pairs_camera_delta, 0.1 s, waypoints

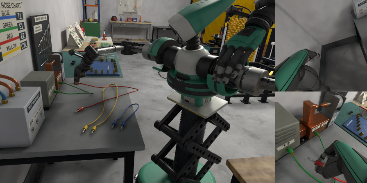R -368 -57 1216, -26 96 14, -52 -26 81, 5, tips 16 31 125, 16 57 126, 7 45 64, -10 42 57, -22 41 52. L 260 -49 579, -5 93 38, 81 -18 56, 96, tips 15 12 123, 21 -106 124, 4 -106 125, -13 -107 122, -28 -104 102. Base. Camera 520, 5 -93 -38

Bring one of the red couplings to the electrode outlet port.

R: position x=-6 y=-8 z=+22 rotation rx=-0.6 ry=+3.0 rz=+0.6 grip=-5 thumb thumb_x=+1 thumb_y=+9 thumb_z=-2 index index_x=+1 index_y=-8 index_z=-3 middle middle_x=+0 middle_y=+0 middle_z=+0 ring ring_x=+0 ring_y=-1 ring_z=+0 little little_x=+1 little_y=-1 little_z=+0 | L: position x=-1 y=-1 z=+1 | base forward=+0 left=+0 turn_left=+0.0
